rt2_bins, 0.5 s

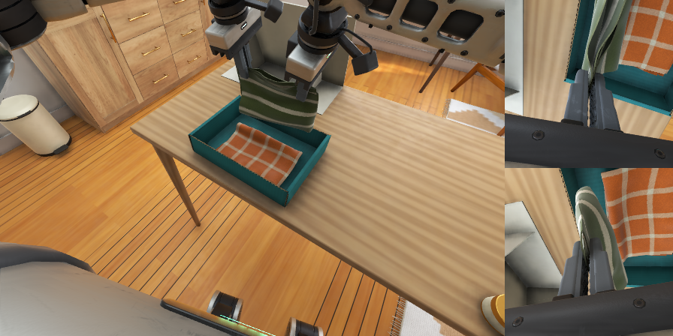R 525 40 197, 28 6 -96, -92 30 -25, 4. L 572 181 197, 22 -13 -97, -92 31 -25, 4. Base. Head 17 53. Camera 111 22 464, 58 18 -79, 30 -96 0

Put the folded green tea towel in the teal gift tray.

0 135 126 103 125 120 127 249 135 126 104 124 119 128 247 128 128 128 128 128
